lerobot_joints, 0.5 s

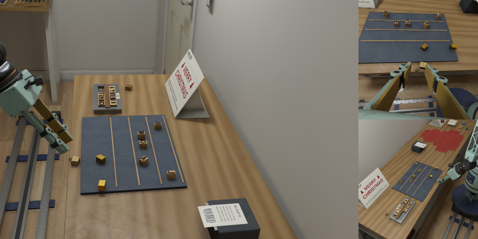R joints -30 26 142 -75 36 160, 540 76 73, 31 -48 -82, -85 -52 -2, 46. Torso joints 6. Base. Camera -247 -744 820, 77 40 -51, 50 -86 7
{"j1.pos": -30.4, "j2.pos": 25.7, "j3.pos": 141.7, "j4.pos": -75.1, "j5.pos": 36.1, "j6.pos": 160.4, "grip.pos": 26, "t1.pos": 6.0, "forward.pos": 0.0, "left.pos": 0.0, "turn_left.pos": 0.0}

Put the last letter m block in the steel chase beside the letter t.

{"j1.pos": -31.4, "j2.pos": 27.3, "j3.pos": 141.6, "j4.pos": -71.4, "j5.pos": 38.3, "j6.pos": 161.8, "grip.pos": 26, "t1.pos": 6.0, "forward.pos": 0.0, "left.pos": 0.0, "turn_left.pos": 0.0}
